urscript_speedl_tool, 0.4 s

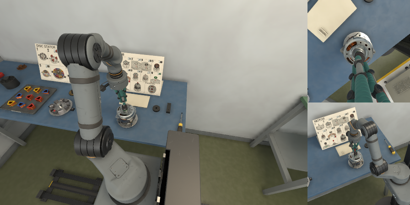R -182 623 546, 0 100 1, 99 0 -17, 14. Base. Camera 816, 0 76 65, 100 0 0

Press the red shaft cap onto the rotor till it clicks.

speedl(in_tool([-0.011, 0.000, 0.045, 0.00, 0.00, 0.00]), a=5)
rq_move(255)
set_base([0.000, 0.000, 0.000])
